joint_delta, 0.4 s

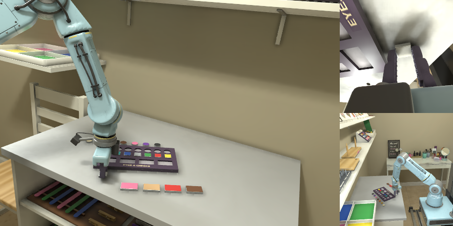R joints 27 49 -17 113 28 26 -18, 420 -298 19, 0 0 -100, -86 -51 0, 24. Torso joints 530. Camera -145 -758 478, 86 39 -34, 45 -89 10

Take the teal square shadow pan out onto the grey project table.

R498496497501498503501509
